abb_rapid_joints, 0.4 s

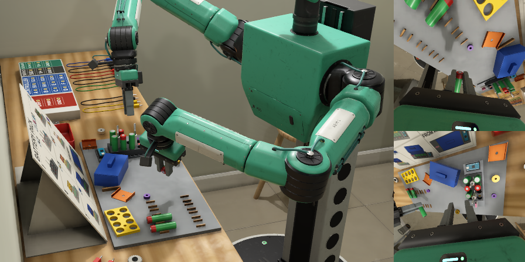R joints -46 127 48 119 116 -57 69, 515 -221 1012, 10 30 -95, -29 -90 -32, 27. L joints 83 26 -80 94 -76 88 -90, 547 17 946, -26 -28 -92, 39 -91 16, 17. Torso joints 577. Camera 1294 1138 1767, -53 -71 -46, -81 59 3
T_ROB_R: MoveAbsJ [-46.3,127.1,48.2,118.8,116.2,-57.2,69.1], vmax, fine, tool0;
T_ROB_R: g_MoveTo 26.9;
T_ROB_L: MoveAbsJ [83.0,25.7,-80.0,93.9,-75.6,88.0,-90.2], vmax, fine, tool0;
T_ROB_L: g_MoveTo 16.9;
Set_torso [577.5];

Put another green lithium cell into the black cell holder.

T_ROB_R: MoveAbsJ [-47.3,120.6,50.0,120.2,118.4,-51.8,65.2], vmax, fine, tool0;
T_ROB_R: g_MoveTo 30.9;
T_ROB_L: MoveAbsJ [81.4,22.0,-78.0,91.7,-72.8,82.3,-75.3], vmax, fine, tool0;
T_ROB_L: g_MoveTo 0.0;
